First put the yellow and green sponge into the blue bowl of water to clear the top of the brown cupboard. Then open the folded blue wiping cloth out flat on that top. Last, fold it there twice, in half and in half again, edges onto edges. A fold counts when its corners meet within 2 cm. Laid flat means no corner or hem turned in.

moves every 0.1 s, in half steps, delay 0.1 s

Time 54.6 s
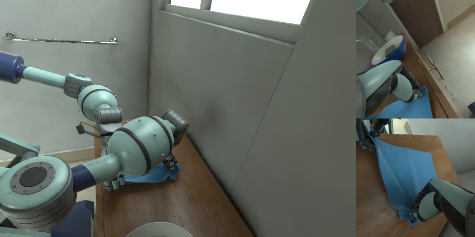C533 R510627361542590491436537568000t515538625i522551626m504549626r488547621e452571292 L467627336499600501462499593000t516461624i521450626m503450627r488453622e405584421

R487516500511504507500 L499520496e501502489
R484518503512506511500 L496520499e501504491
R483518506513506513500 L496520499e498504494
R485520505512504511500 L496518501e501504491
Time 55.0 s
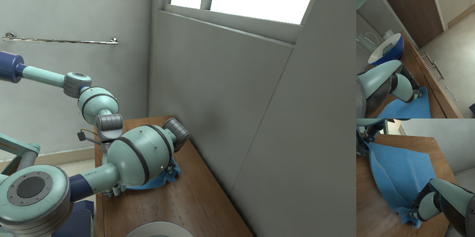C533 R508631361535594496437527572000t515538625i522551626m504549627r488547621e452575290 L467631334500600500462500593000t516461624i521450626m503450627r488453622e406582420

R489510504508502506500 L496510501
hold
hold
R496502499500500500500
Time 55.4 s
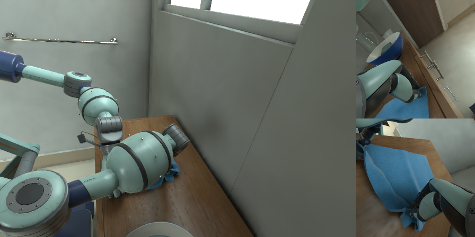C533 R507633362531595500437521575000t515538625i522551626m504549627r488547621e451577289 L467633334500600500462500593000t516461624i521450626m503450627r488453622e406582420

hold
R496498499 L496500501
R494482508504498501500 L492482509
R493464517509496501500 L490458520
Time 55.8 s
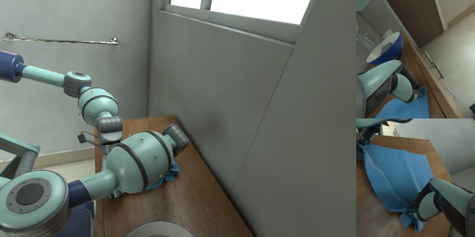C533 R507633362531595500437521575000t515538625i522551626m504549627r488547621e451577289 L467633335500600500462500593000t516461624i521450626m503450627r488453622e406582420

R490444528511494503500 L486436530e500466532
R485432538511492503500 L481424538e498456540
R480432548511490501500 L475416548e493458549
R475436554510490499500 L474414557e487464552
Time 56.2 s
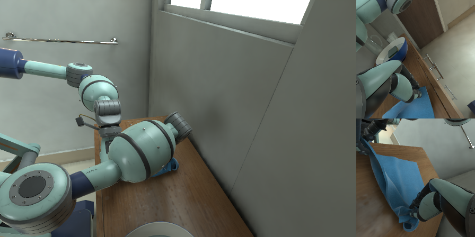C533 R505621370529595509433513573000t515538625i522551626m504549627r488547621e452575291 L464619342500600500462500593000t516461624i521450626m503450627r488453622e406574428

R475438559510492499500 L473414561
R475438559510492499500 L472416562
R473438561512492498500 L470416562
R472440562512492498500 L470420564
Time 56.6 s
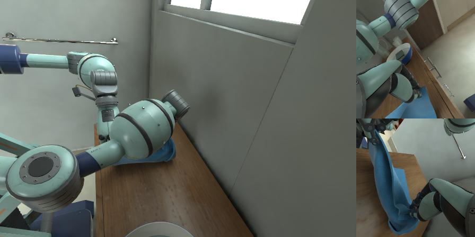C533 R501608383529594518428509569000t515538625i522551626m504549627r488547621e453570298 L459602355500600500462500593000t516461624i521450626m503450627r488453622e402566440

R468442565510492499500 L468424569
R467446567510492497500e495474571 L467428574e469474548
R464450572511492496500e494474571 L465434581e464476551
R463450573511492494500 L464438583e460484553
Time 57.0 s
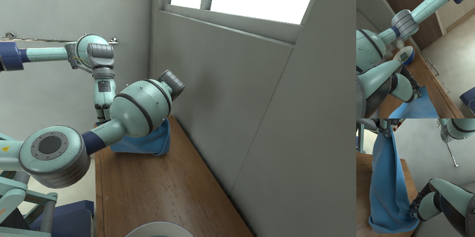C533 R495597398529592527424504565000t515538625i522551626m504549627r488547621e453566306 L453586370500600500462500593000t516461624i521450626m503450627r488453622e395559452

R463454573511492494500 L464442583e459486549
R461452576511492494500 L462442584
R461456574511492496500 L462446584
R461454574511492496500 L464442583
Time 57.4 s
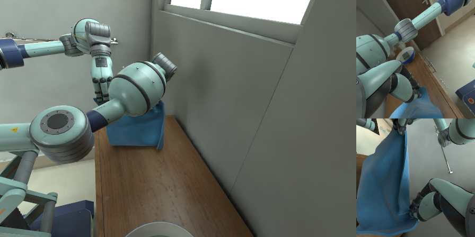C533 R488587414530589535421502561000t515538625i522551626m503549627r488547621e451561317 L445574388501600500463500593000t516461624i521450626m503450627r488453622e385554465

R462458571511492494500 L463446581
R464460564509492495500 L465450574
R472468549507494496500 L473460559
R479480532505496496500 L481472540
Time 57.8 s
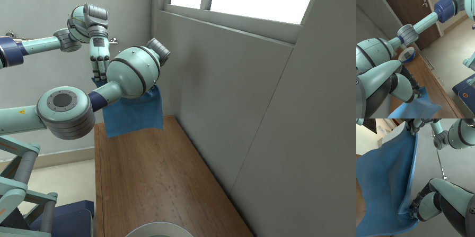C533 R481578429530585543417500556000t515538625i522551626m503549627r488547621e447557329 L438563405501600500463501593000t516461624i521450626m503450627r488453622e374551473

R487488513 L491484518
R492494501
hold
R494498496502500499500
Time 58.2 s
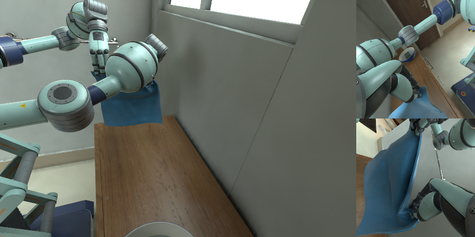C533 R480576433530584545417500555000t515538625i522551626m503549627r488547621e445555334 L437561409500600500463500593000t516461624i521450626m503450627r488453622e371550475

hold
R494500496
hold
hold
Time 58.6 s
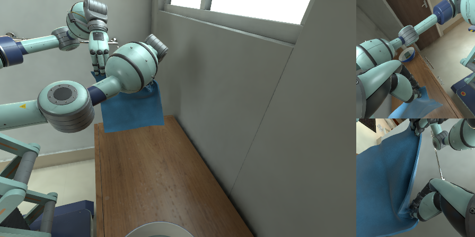C533 R480576433530584545417500555000t515538625i522551626m503549627r488547621e445555333 L437561409500600500463500593000t516461624i521450626m503450627r488453622e372550475

R494500496500500500500
L496498499
hold
hold
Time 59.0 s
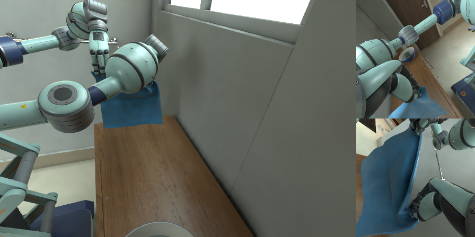C533 R480577433530584545417500555000t515538625i522551626m503549627r488547621e445555334 L437561409500600500463500593000t516461624i521450626m503450627r488453622e372550475

hold
hold
hold
hold
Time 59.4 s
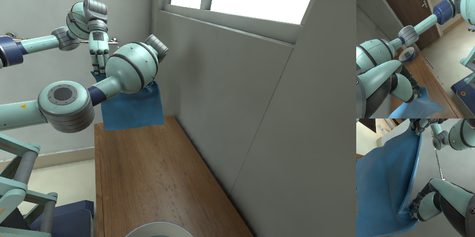C533 R480577433530584545417500555000t515538625i522551626m503549627r488547621e445555334 L437561409500600500463500593000t516461624i521450626m503450627r488453622e372550475

hold
hold
hold
hold
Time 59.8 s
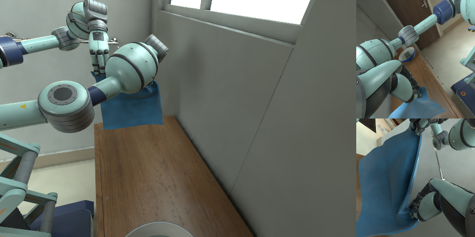C533 R480577433530584545417500555000t515538625i522551626m503549627r488547621e445555334 L437561409500600500463500593000t516461624i521450626m503450627r488453622e372550475

hold
hold
hold
hold
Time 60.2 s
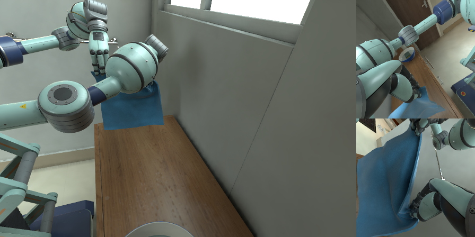C533 R480577433530584545417500555000t515538625i522551626m503549627r488547621e445555334 L437561409500600500463500593000t516461624i521450626m503450627r488453622e371550475

hold
hold
hold
hold
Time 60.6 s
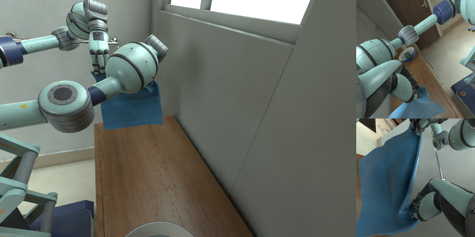C533 R480577433530584545417500555000t515538625i522551626m503549627r488547621e445555334 L437561409500600500463500593000t516461624i521450626m503450627r488453622e371550475

hold
hold
hold
hold
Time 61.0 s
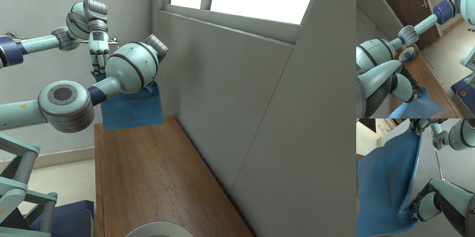C533 R480577433530584545417500555000t515538625i522551626m503549627r488547621e445555334 L437561409500600500463500593000t516461624i521450626m503450627r488453622e372550475

hold
hold
hold
hold
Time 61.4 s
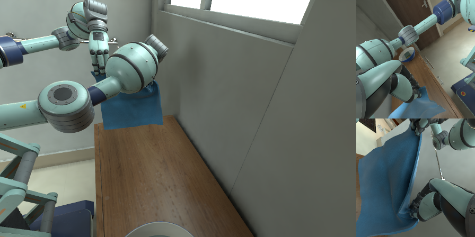C533 R480577433530584545417500555000t515538625i522551626m503549627r488547621e445555334 L437561409500600500463500593000t516461624i521450626m503450627r488453622e372550475

hold
hold
hold
hold
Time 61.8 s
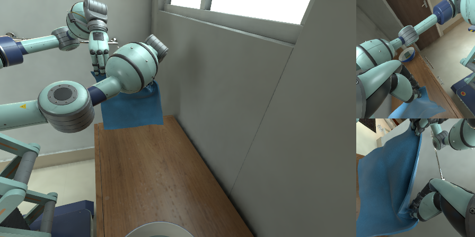C533 R480577433530584545417500555000t515538625i522551626m503549627r488547621e445555334 L437561409500600500463500593000t516461624i521450626m503450627r488453622e372550475

hold
hold
hold
hold
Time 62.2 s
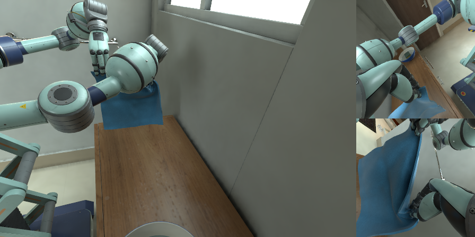C533 R480577433530584545417500555000t515538625i522551626m503549627r488547621e445555334 L437561409500600500463500593000t516461624i521450626m503450627r488453622e372550475

hold
R509516501508502493500 L514510504
R525534505513506489500 L530524507e521512487
R527550491510506493500 L531542492
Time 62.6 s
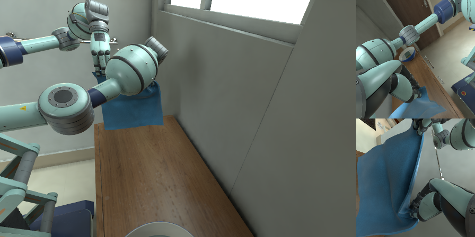C533 R482579434533581548417500556000t515538625i522551626m503549627r488547621e446556333 L439562410500600500463500593000t516461624i521450626m503450627r488453622e372551475

R519556473504504499500 L522550472
R509556455497502503500e505534484 L510554453
R502550447491500505500e505520482 L502552441
R498540442487500506500 L499546437
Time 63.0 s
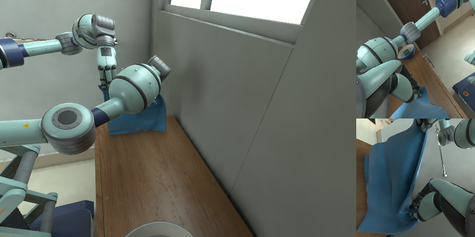C533 R486590428534581548419500559000t515538625i522551626m503549627r488547621e448565326 L444573403500600500463500593000t516461624i521450626m503450627r488452622e376555473

R499536439485502505500 L499544433e535520472
R501528439484504503500 L503538430
R501526437484504503500 L502536428
R500528435484504503500 L500538429
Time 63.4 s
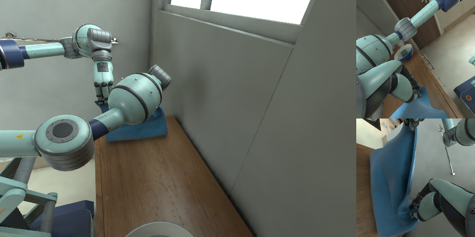C533 R487598415532587538420504560000t515538625i522551626m503549627r488547621e451567317 L445583389500600500463500593000t516461624i521450626m503450627r488453622e381558468

R503524438484504503500 L503536430
R508526441484504501500 L510540432
R515528441483506499500 L516544434e536522457
R522530438484506497500 L522550436
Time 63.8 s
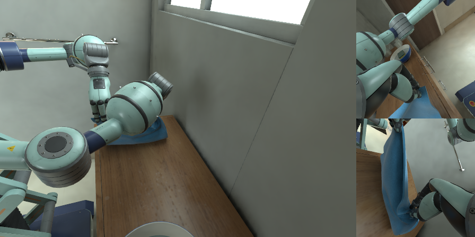C533 R489605402532591527422510562000t515538625i522551626m504549627r488547621e452568309 L447591375500600500462500593000t516461624i521450626m503450627r488453622e389561461

R525532440486506496500 L527550439
R527534441486506496500 L528554436
R528532443486508496500 L528554438
R528532443486508494500 L528554438
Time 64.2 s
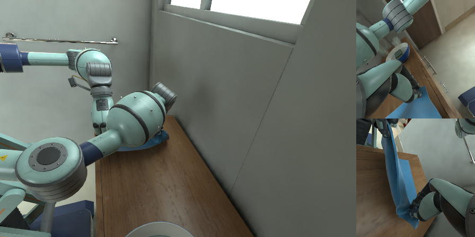C533 R495612389536592516425518564000t515538625i522551626m504549627r488547621e453570302 L453603361499600500462500593000t516461624i521450626m503450627r488453622e396566451

R528532443486506494500 L529554440
R528532443486506494500 L528554438e527530434
R530534442486508496500e501502508 L528554438e524528431
R526534443486508496500 L528552438
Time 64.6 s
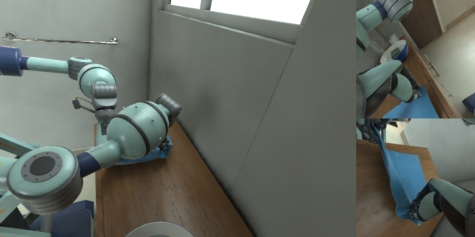C533 R502619377540592504429528565000t515538625i522551626m504549627r488547621e453571298 L460615349499600500462499593000t516461624i521450626m503450627r488453622e402571438

R526528443486508494500 L527550441
R522526451486506496500 L521544449
R517522461491504497500 L516536459
R504518480498504501500 L508528474
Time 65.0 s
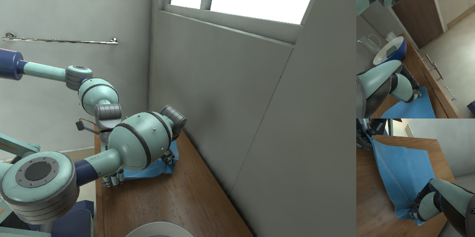C533 R508626366542591493433536565000t515538625i522551626m504549627r488547621e452571294 L466625337499600500462499593000t516461624i521450626m503450627r488453622e406576425

R495516491504504505500 L503520489
R487518500509506510500 L499518496
R485518505512506511500 L496518499
R483518506514504510500 L496520499
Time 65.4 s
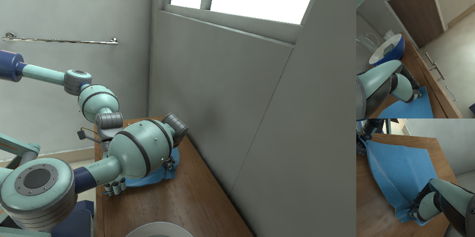C533 R508630365537593495434530569000t515538625i522551626m504549627r488547621e452574293 L467630335500600500462500593000t516461624i521450626m503450627r488453622e406580420

R483516506512504511500 L496518501
R488510502 L496512499
R492502501503502503500
hold
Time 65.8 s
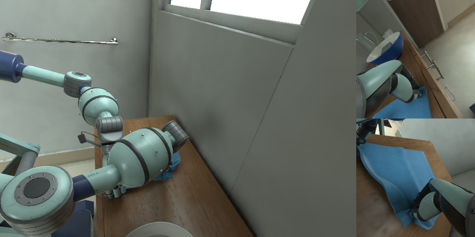C533 R506633366532595501434521572000t515538625i522551626m504549627r488547621e451577292 L467633334500600500462500593000t516461624i521450626m503450627r488453622e406582420

hold
R497502499
hold
hold
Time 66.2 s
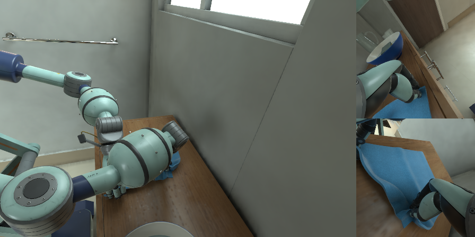C533 R505633366531595501434521573000t515538625i522551626m504549627r488547621e451578292 L467633335500600500462500593000t516461624i521450626m503450627r488453622e406582420

hold
hold
hold
hold
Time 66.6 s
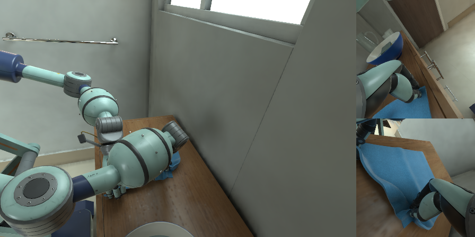C533 R505633366531595501434521573000t515538625i522551626m504549627r488547621e451578292 L467633335500600500462500593000t516461624i521450626m503450627r488453622e406582420

R497504497511500509500t504534483i497480491m501491494r499504502 L497502497497500499500t504468483i498519490m502510494r499496501
R496508495523500520500t501507497i499505500m500512500r498517504 L498504494t500495497i500494501m501488500r498480503
R499506492529500526500t500474501i500535502m500534501r499535502 L499504492496500499500t499528502i500467502m500467501r498462502
R503504489527498525500t500461500i500538500m499543500r498541499 L499504492496500499500t499541500i500457499m501464500r500460499
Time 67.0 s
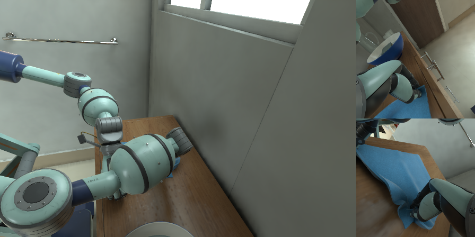C533 R505633366522597511433507574002t514538624i521554626m503555626r486558624e451580292 L467633334501600499462501593001t516460624i521445627m503443626r486441624e406582420

R503504491519498515500t501458499i499536498m501532498r501529497 L500504494497502499500t500545499i500461497m501473499r502474497
R502504493t500479498i499529494m501516497r502514498 L501506496t500538495i500482496m501483497r502487497
R502500493504502499500t500494499i499521494m502505499r502505499 L501506496t501527494i500496499
R502496493t500501500i500514496m501501500 L498504494497502499500i500502500m500496499
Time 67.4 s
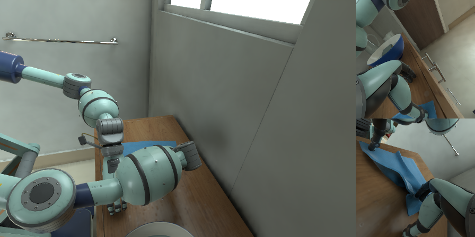C533 R507634365513597522433492574083t515498624i520597624m503594625r487593622e450582295 L468633332501600497463503593086t515507623i521404624m504408625r487406622e406583418

R501496491503502497500i500499501 L498500494t501506498i500502501
R500496494t500501500i501491504 L499498492t502499500
R501498491503502497500i501490504 L499498492t503495501
R502496493i501493502 L499498492498502501500t501491502
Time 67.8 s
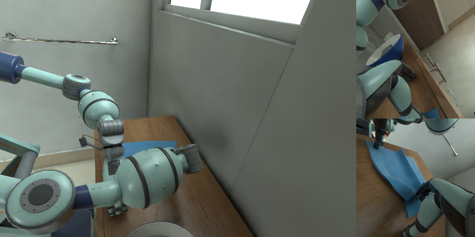C533 R509634364515596524433492574083t515499624i521599624m504594625r487594622e450582294 L469634331501600496464504593095t517516620i521406625m504406625r487405622e406583417

R501496491503502497500 L500498494t500490502
R500496494 L499498492t498490501
R501498491504500499500 L499498492499502498500t498490501
R501496491504500499500 L499500492t498491501
